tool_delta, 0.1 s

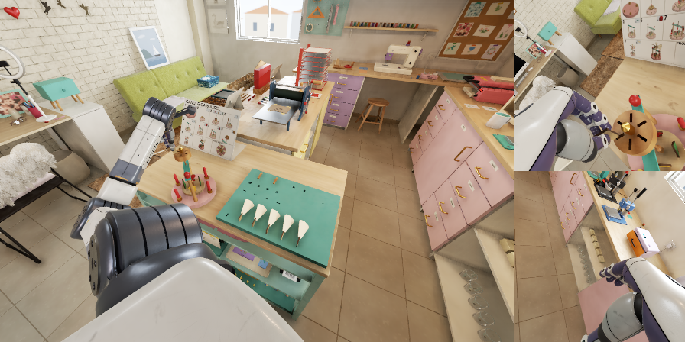R 446 298 104, 0 100 0, 93 0 38, 96, tips 15 -12 123, 21 106 124, 4 106 125, -13 107 122, -28 104 102. L -344 431 621, -3 100 4, 62 5 -78, 0, tips 15 -40 124, 24 -53 125, 6 -54 125, -10 -43 56, -22 -41 51. Head 51 42. Camera 721, 0 67 74, 100 0 0

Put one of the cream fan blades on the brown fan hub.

L503500504501498499500t503482493i497510496m499509496r500500500l501500501
